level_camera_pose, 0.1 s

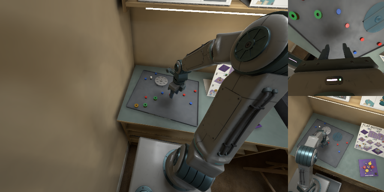R 198 568 438, 1 100 0, 76 0 66, 44. Base. Camera 683, 0 80 60, 100 0 0
R549642359501600500576500566044 B500500500

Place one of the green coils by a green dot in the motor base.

R534644365500600500573500568044
